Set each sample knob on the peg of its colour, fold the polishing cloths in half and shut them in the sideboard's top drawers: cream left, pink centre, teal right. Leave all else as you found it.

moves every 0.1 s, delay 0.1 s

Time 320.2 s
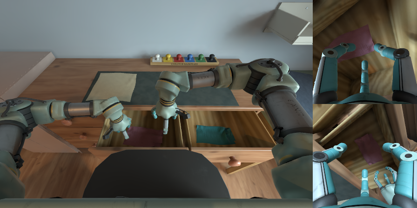C550 R508628330500600500411500454091t500447647i546526646m454527647e578558325 L453656332501600506400501501050t500533647i529484647m471484647e388580304 E500550

R501498499 L500493498t500501500
R501497500501501500500 L498487498499500501500
R502495500501502500500 L496474497498500501500
R503493500500503500500t500499500i501501500m499501500 L495463496497500500500t500501500i501499500m499499500
R504490500500504500500 L492450494497500500500t500501500
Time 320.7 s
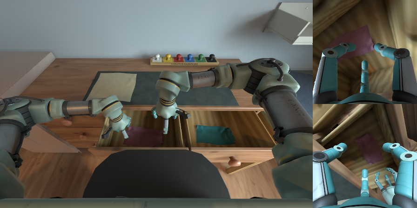C550 R508627330500600501411500454091t500447647i546526646m454527647e578558325 L452653331500600506400500501050t500533647i529484647m471483647e388578305 E500550

R504488500500505500500 L489443494496500500500t500502500i502499500m498499500
R504487500500505500500 L479442494
R504487500500505499500t500499500 L469448494497501500500t500502500i502499500m498499500
R504488500500505499500 L457459495499501500500
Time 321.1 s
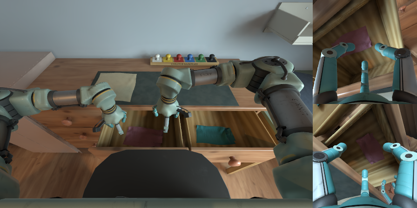C550 R509624330500600501409500459092t500446647i547527646m453527647e579556324 L448636330500600502400500501054t500535647i530483647m470482647e383568304 E500550

R504488501500505500500 L448471495502501499500
R504488501500505500500 L442482496504500499500t500501500e460482453
R504487501500505500500m499500500 L439490497505500499500t500501500i501499500m499499500
R505487501500505500500 L437494497505500499500
